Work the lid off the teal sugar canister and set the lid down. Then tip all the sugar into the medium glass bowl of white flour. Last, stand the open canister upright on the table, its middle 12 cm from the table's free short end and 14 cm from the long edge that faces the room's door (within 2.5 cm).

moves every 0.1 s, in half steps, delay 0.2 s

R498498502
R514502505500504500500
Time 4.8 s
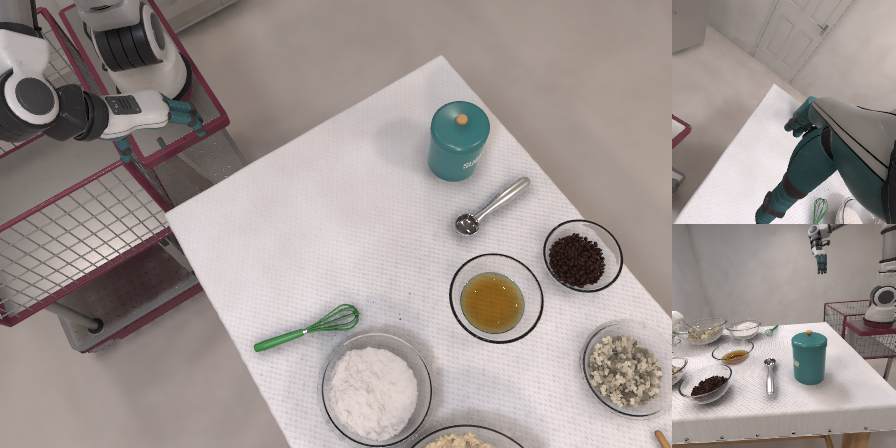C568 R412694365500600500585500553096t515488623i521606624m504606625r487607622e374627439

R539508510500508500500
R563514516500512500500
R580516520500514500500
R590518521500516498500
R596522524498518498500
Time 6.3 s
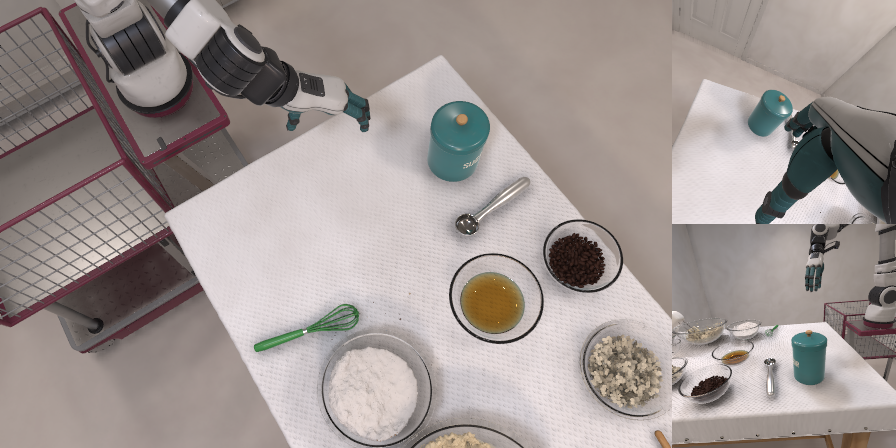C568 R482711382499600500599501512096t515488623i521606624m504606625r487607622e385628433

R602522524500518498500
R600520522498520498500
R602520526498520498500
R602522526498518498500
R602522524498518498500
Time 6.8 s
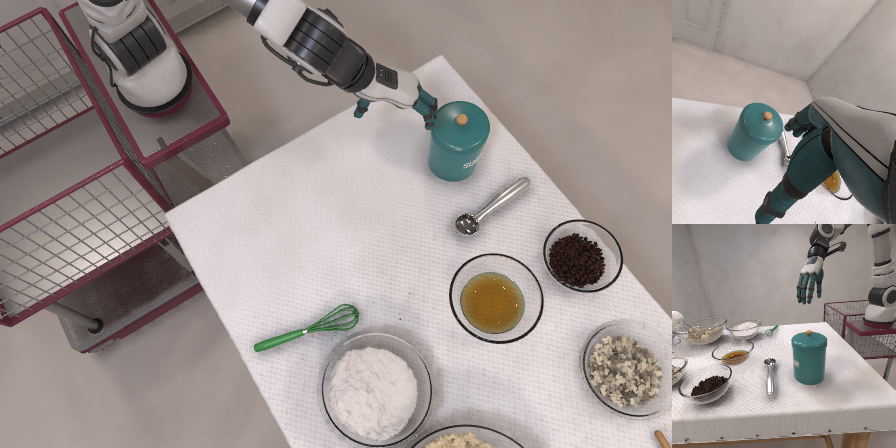C568 R513718389499600500600501492096t515488623i521606624m504606625r487607622e401633425

R594520522498518498500
R582516520500516498500
R571514517500512500500
R545506511498508500500
R519500506498504498500
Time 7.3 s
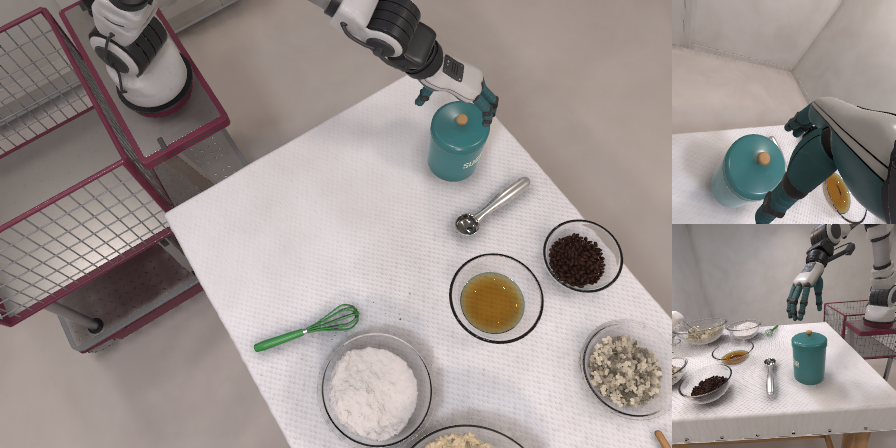C568 R535724395499600501598501479096t515488623i521606624m504606625r487607622e421641426

hold
hold
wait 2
R496496502
R494494501
R494492499
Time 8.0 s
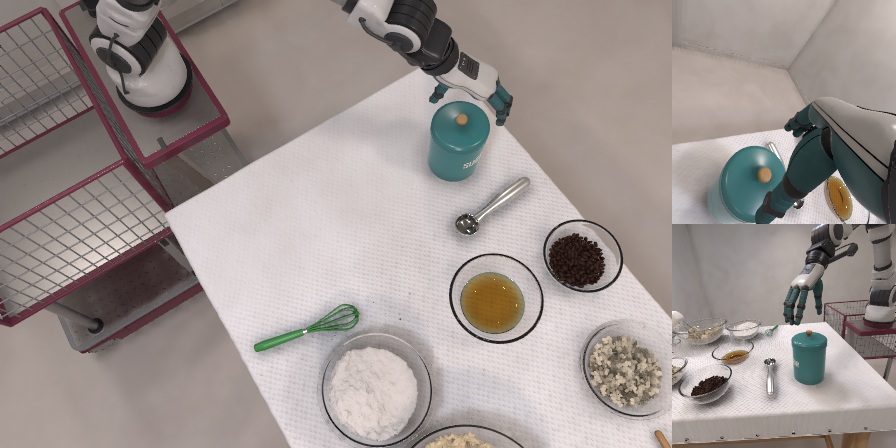C568 R537724395500600500597500477096t515488623i521606624m504606625r487607622e424642427

hold
hold
hold
R494520501t500509501i500491501m500491500r500491500
R492544503t500511501i500488501m500488500r500488500
R494548503t500513501i500486501m500488500r500488500
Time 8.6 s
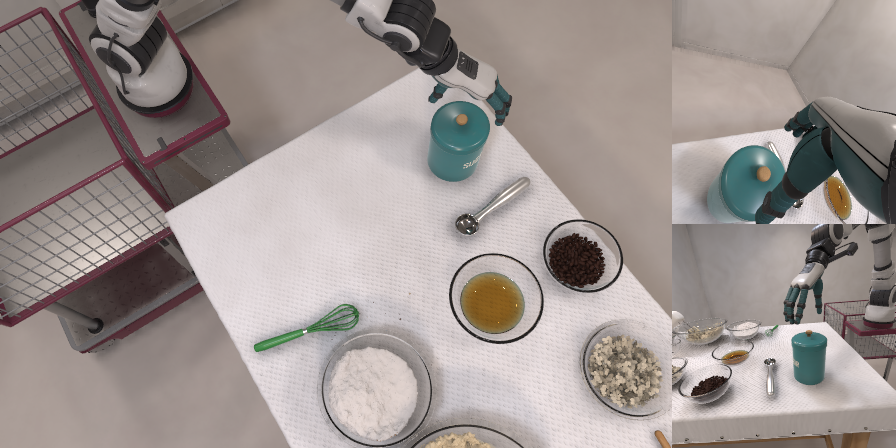C568 R537724395500600500597500477096t515488623i521605624m504606625r487607622e423642427

R496538504t500512500i500489500m500488500r500488500
R496528502t500512500i500488500m500488500r500488500
R498518502t500512500i500489500m500488500r500488500
R498508500t500512500i500489500m500488500r500488500
Rt500511500i500490500m500488500r500489500
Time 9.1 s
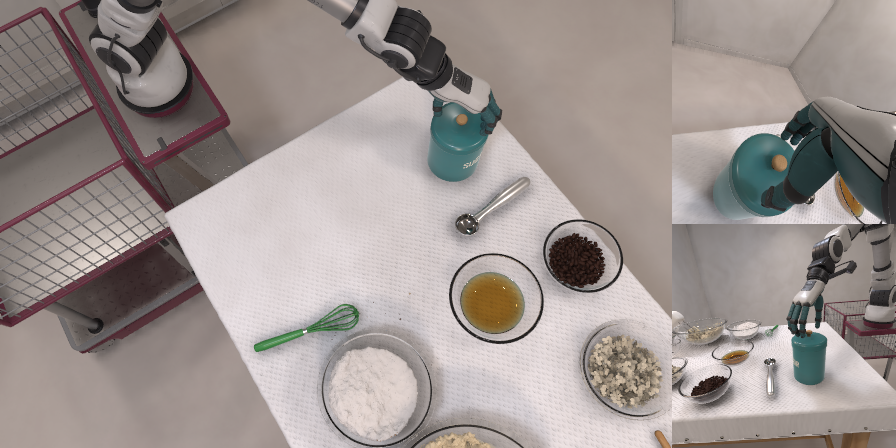C568 R536736396500600500597500477063t515508624i521584626m504586625r488586622e426644426

Rt500508500i500495500m500495500r500495500
Rt500507500i500490500m500491500r500491500
Rt500509500i500487500m500488500r500488500
Rt500510500i500487500m500488500r500488500
Rt500511500i500493500m500494500r500494500
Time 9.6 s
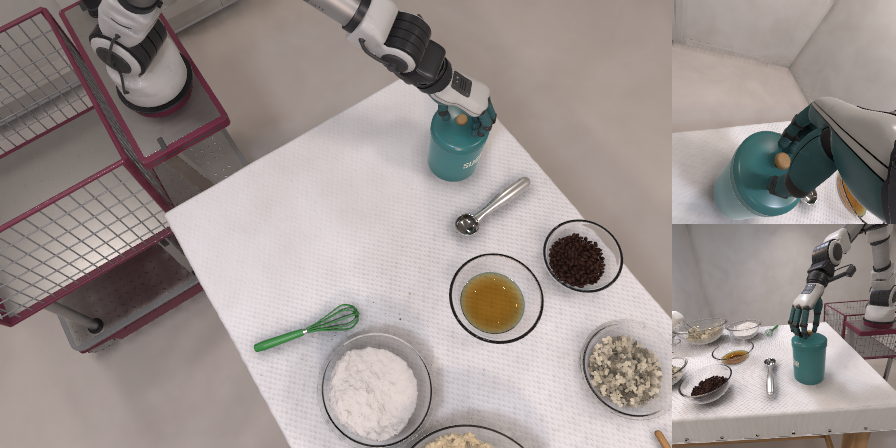C568 R536737396500600500597500477031t515523625i521568626m504569626r488569622e426644426

Rt500504500m500495500r500495500
Rt500504500i500499499
Rt501508497i500491497m500497498r500493500
Rt502517494i499486496m500496498
Ri499487496m500496498
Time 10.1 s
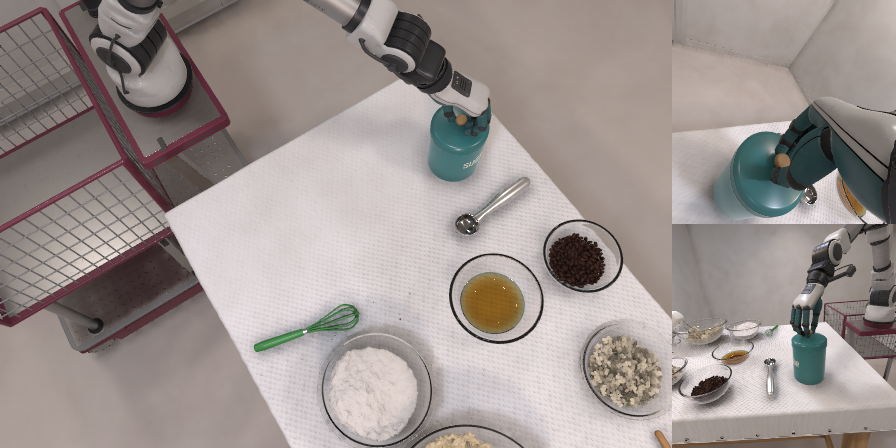C568 R536737395500600500597500477016t515531625i521562626m504561626r488560622e426644426

Rm500495499r500497500
hold
Rt501514495
Rt501513496i499489497m501496498
R496494502t501512496i500490497m501497498
R496490502t501511497i500491497
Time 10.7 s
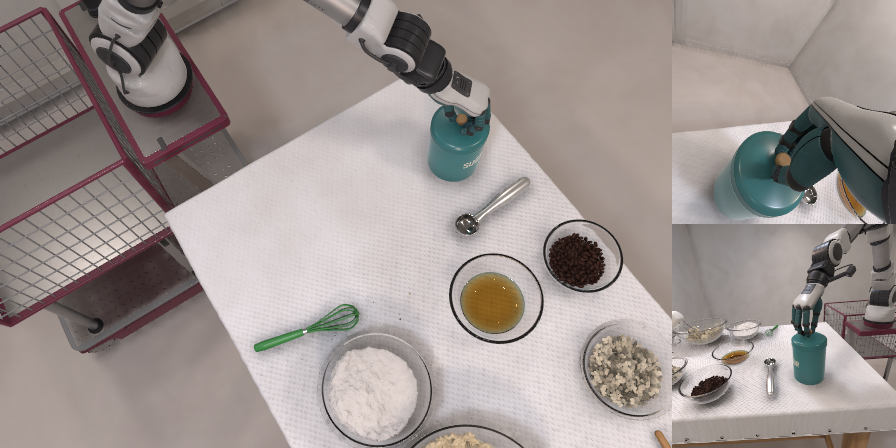C568 R536737396500600500597500477013t515532624i521560626m504560625r488554622e426644426

R496486502m500497499
R498480500t501510497i499492497
R498476500
R496470502
R496462502
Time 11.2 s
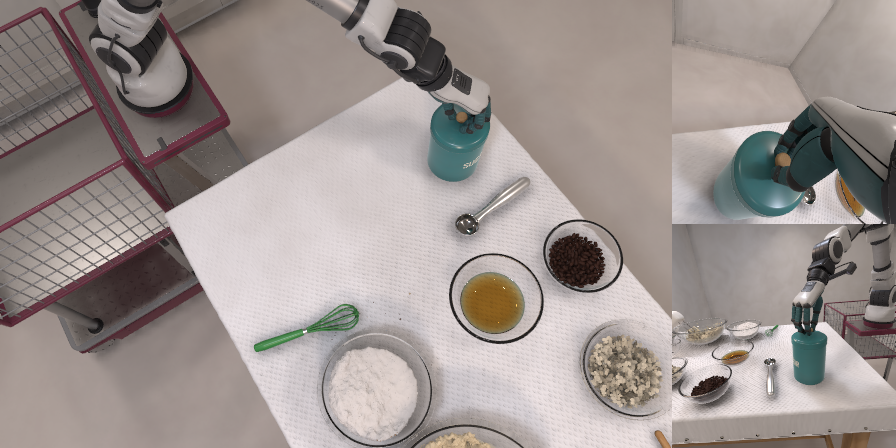C568 R536734396500600500597500477013t515532624i522559625m504560625r488554622e425643426

R498454502t502512497
R498454502t502513496i499491497
R498470500t503515496i499490497
R498488500t503515495m500496498
Rt503516495i499489496m500495498r500499500
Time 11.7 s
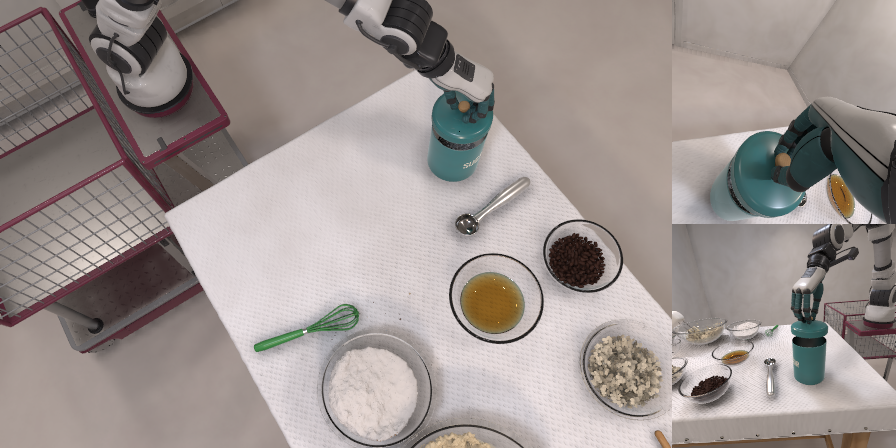C568 R536725396500600500597500477013t515532624i521559625m504560625r488554622e423641428

Rt502515495i499488496
Rt502514496m500496498
hold
R489494491500504500500t501513496i499489497
R475490473500508500500i499490497m501497499
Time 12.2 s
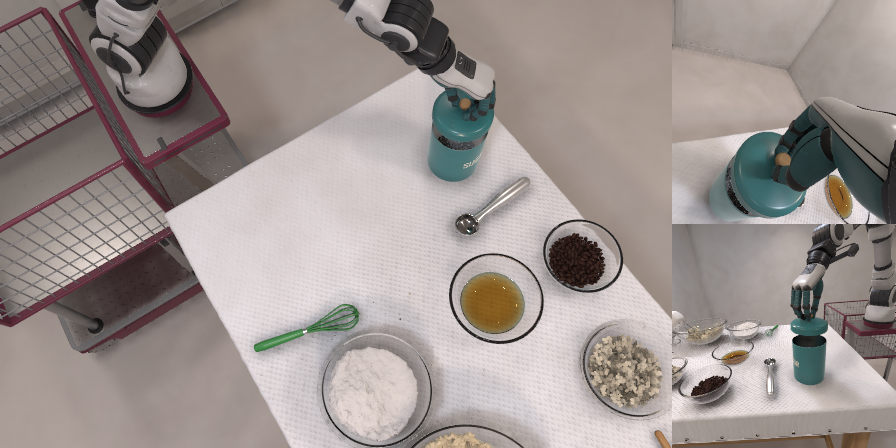C568 R536724396500600500597500477012t515532624i521559626m504559625r488553622e423641428

R458490454500514500500t501512496
R448496438500518500500t502511497i500491497
R441508430500520500500m500497499
R439518427500522500500t502510497i500492497
R439536429500524500500
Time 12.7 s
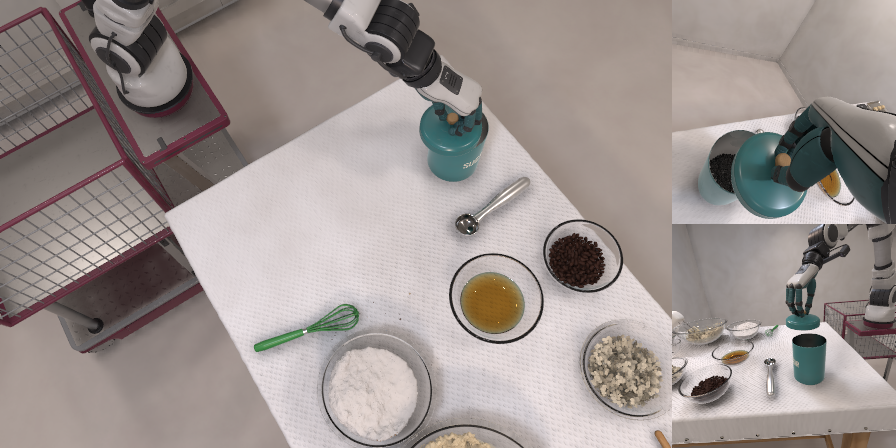C568 R527724384500600500594500466013t515532624i521559626m504560625r488553622e417639427

R446556438500524500500t501508498i499493498m500498499
R457572451498522500500t501510498
R464586460498524502500t502512497i499492497
R473590471500524500500
R482592482500522500500t502510497i499492497
